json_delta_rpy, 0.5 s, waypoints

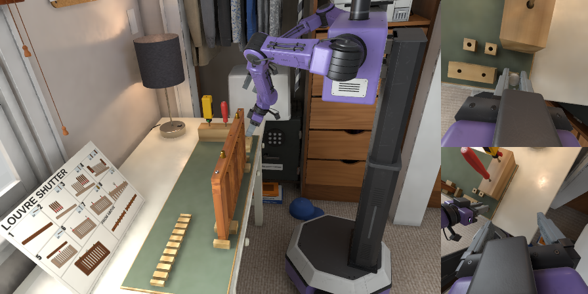R 532 -210 201, 32 50 -81, 76 -64 -10, 94. L 475 -22 47, 42 9 -90, 23 -97 1, 24. Base. Camera 5 1208 746, 40 -77 -50, -91 -41 -9

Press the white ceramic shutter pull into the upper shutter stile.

{"right": {"position": {"x": 0.0, "y": 0.5, "z": 0.2}}, "left": {"position": {"x": -3.2, "y": 22.9, "z": 70.8}, "rotation": {"roll": -0.7, "pitch": 5.7, "yaw": -7.8}, "grip": 0.00}, "base": {"forward": -0.1, "left": 0.0, "turn_left": 0.0}}
